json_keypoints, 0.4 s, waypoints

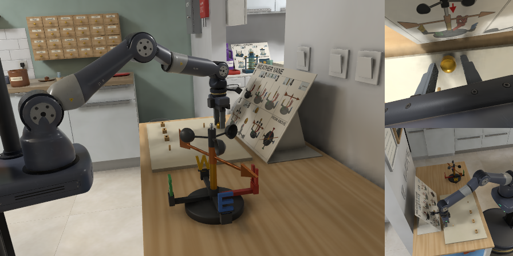R 706 90 29, 1 0 -100, -6 -100 0, 44. Base. Camera 133 -980 399, 37 88 -30, 91 -40 -5
{"arm": {"points": [704.9, 89.8, 149.2, 708.1, 122.1, 29.3, 704.4, 58.2, 29.1]}, "base": [0.0, 0.0, 0.000]}

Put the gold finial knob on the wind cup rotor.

{"arm": {"points": [704.4, 89.9, 148.4, 706.4, 101.1, 28.5, 705.1, 79.4, 28.4]}, "base": [0.0, -0.1, 0.000]}
